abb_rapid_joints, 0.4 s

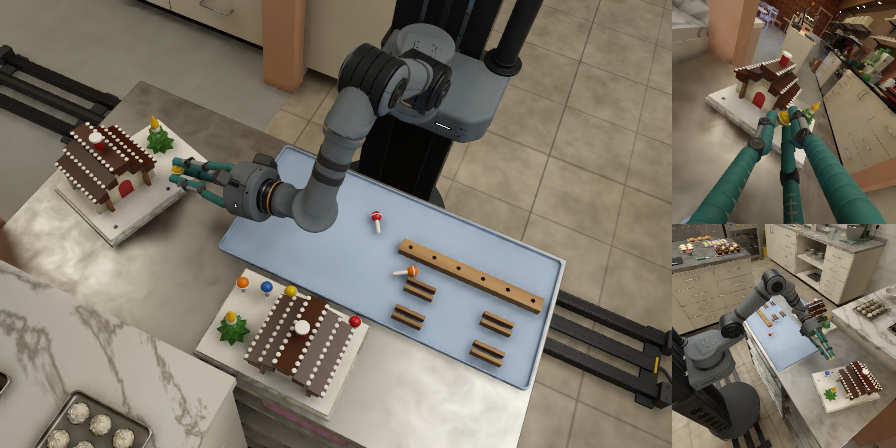R joints -13 21 45 107 -113 86 -126, 571 -301 117, -2 -96 -29, -33 -27 91, 23. Torso joints 654. Base. Camera 1061 177 1008, -50 -16 -85, -43 90 8
MoveAbsJ [-12.6,20.6,44.5,107.2,-112.5,85.7,-125.6], vmax, fine, tool0;
g_MoveTo 22.6;
Set_torso [653.5];
Set_base [0.0,0.0,0.0];

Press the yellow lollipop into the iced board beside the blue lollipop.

MoveAbsJ [-10.4,20.1,50.0,108.4,-122.2,91.7,-135.1], vmax, fine, tool0;
g_MoveTo 13.3;
Set_base [0.0,-0.1,0.0];
